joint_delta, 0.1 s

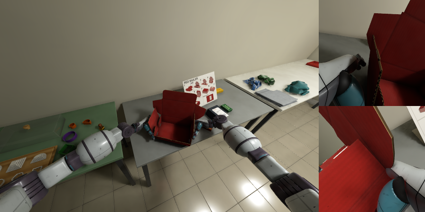R joints 41 40 -33 71 114 -69 -10, 636 -216 820, -51 76 -41, 86 49 -16, 119, tips 17 -10 152, 30 161 129, 6 161 132. L joints 43 41 -54 97 62 -24 51, 664 22 826, -6 -81 -58, -100 5 4, 119, tips 21 45 129, 30 -160 130, 6 -161 132. Torso joints 532. Base. Head 0 42. Camera 158 0 1515, 74 0 -67, 0 -100 0

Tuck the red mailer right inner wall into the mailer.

R505499494500495494498500t500500500i501498501m500500500 L507495496497500490501500t505498501i500500500m500500500 B500500500
